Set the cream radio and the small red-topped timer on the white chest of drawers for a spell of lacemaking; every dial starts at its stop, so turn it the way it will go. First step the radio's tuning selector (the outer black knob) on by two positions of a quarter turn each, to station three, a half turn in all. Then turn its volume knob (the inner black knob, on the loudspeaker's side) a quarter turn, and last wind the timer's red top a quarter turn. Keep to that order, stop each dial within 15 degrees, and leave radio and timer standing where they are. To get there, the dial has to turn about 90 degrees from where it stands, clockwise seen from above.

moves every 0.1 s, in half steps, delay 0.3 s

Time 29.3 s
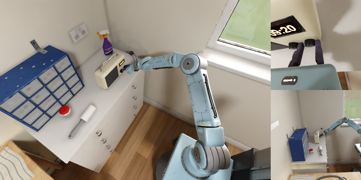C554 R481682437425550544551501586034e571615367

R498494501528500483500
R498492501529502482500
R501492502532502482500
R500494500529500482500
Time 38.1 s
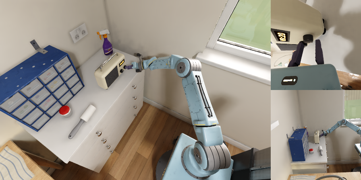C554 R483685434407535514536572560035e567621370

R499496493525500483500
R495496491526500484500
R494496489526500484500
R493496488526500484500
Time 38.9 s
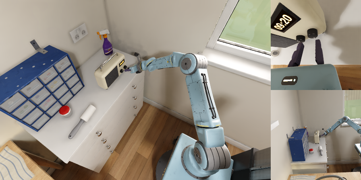C554 R483683430417547530548533581035e569611365

R492498486526500484500
R487498487526500484500
R491498492526500484500
R494496492526500484500
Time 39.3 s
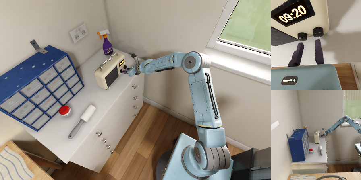C554 R482682428423550540551510586035e566606361

R494496492526500484500
R493496495524502486500
R493496498523502484500
R493496501522500485500
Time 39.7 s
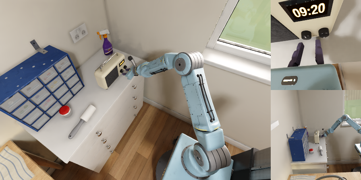C554 R480682425429549550550487585035e552599353

R491496505521500488500
R491496507521500488500
R487496506518500488500
R489496506515502490500
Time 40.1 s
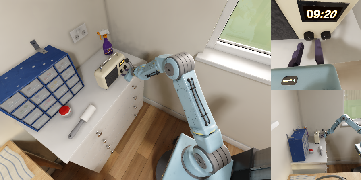C554 R479681425434547558548467581035e541598347

R491498505512502493500
R492500503509500495500
R495500504
R494500502
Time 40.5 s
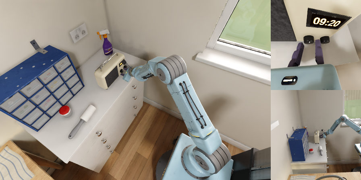C554 R476680427438544565545453576035e533599343

hold
hold
hold
R497500500
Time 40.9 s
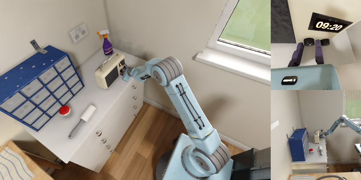C554 R475680427438543566544450574035e532599342

R495500497500500500489
hold
hold
hold
hold
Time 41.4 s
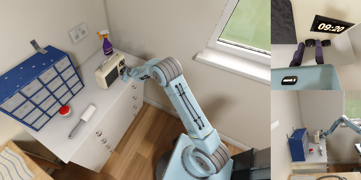C554 R474680427438543566545450574027e531599342

R500500500500500500495
hold
hold
hold
hold
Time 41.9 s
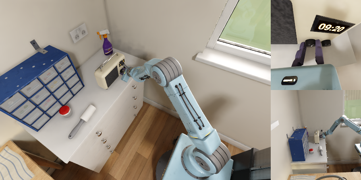C554 R474680427438543566545450574027e531599342

R500500500497500500500
hold
R500500500497500502500
R500500500495500504500
R500500500495500504500
R500500500494500505500
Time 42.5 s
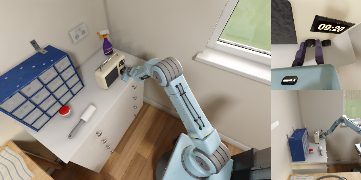C554 R474680427438544565545452575027e532599343

R500500500491500505500
R501500502489500506500
R500502500488500507500
R500502500486500508500
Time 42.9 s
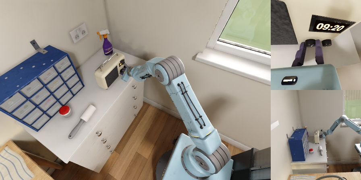C554 R474680427437545563546457578027e535599344

R500502500483500511500
R501504502480500513500
R501504502478500515500e554512536
R501504502476500514500
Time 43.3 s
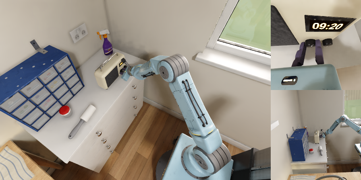C554 R474681427434548558549469582027e541600348

R500504500474500516500
R500504500476500514500
R500504500474500516500
R502504499475500517500
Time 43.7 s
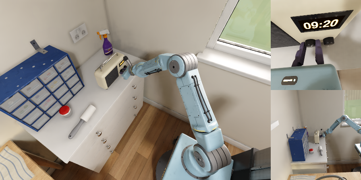C554 R474681427428550548551490586027e554603357

R502504499478500515500
R500506497482500509500e566556537
R500504497485500510500
R499504498483500511500e576598541
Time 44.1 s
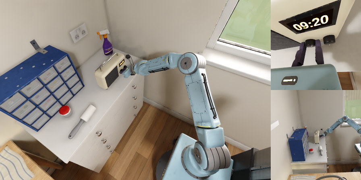C554 R474682427422550539550512586027e569612366

R500502500480500511500e573610537
R500502500479500512500e551598526
R499502498480500513500
R497502500477500516500
